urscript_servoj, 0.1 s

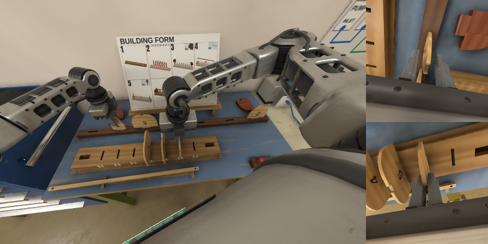R joints 86 40 -102 124 -100 79 -76, 333 -121 108, 0 0 -100, -33 -94 0, 6. L joints 73 16 -79 61 73 -87 115, 550 98 82, 0 0 -100, 95 -33 0, 28. Torso joints 485. Base. Head -25 52. Camera 108 -32 505, 56 -26 -78, -43 -91 0
servoj([1.5091, 0.7060, -1.7859, 2.1634, -1.7497, 1.3861, -1.3295]) # right
rq_move(242) # right
servoj([1.2752, 0.2778, -1.3831, 1.0681, 1.2744, -1.5214, 2.0083]) # left
rq_move(191) # left
set_torso([0.485])
set_base([0.000, 0.000, 0.0000])
set_head([-0.4390, 0.8990])

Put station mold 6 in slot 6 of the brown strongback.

servoj([1.4980, 0.7042, -1.7930, 2.1586, -1.7642, 1.3790, -1.3290]) # right
rq_move(255) # right
set_base([0.000, 0.000, 0.0002])
